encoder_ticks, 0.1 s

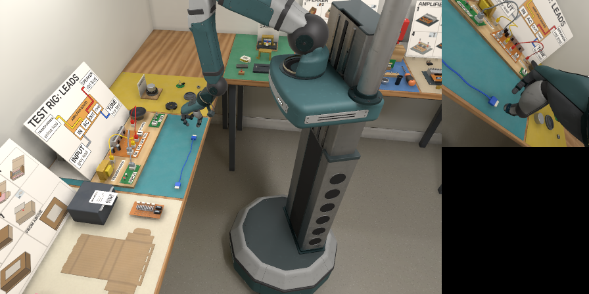R joints 29 63 128 -49 -12, 414 -191 872, -4 -12 -99, 94 -34 0, 17, tips 15 24 124, 15 69 126, 7 44 74. Torso joints 830. Base. Camera 425 836 1711, -9 -72 -69, -99 14 -2
2383,2761,3507,1495,1911,17,15,24,124,15,69,126,7,44,74,830,0,0,2048

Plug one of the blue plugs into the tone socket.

2378,2776,3499,1489,1910,17,15,25,124,15,69,126,7,44,74,829,0,0,2048
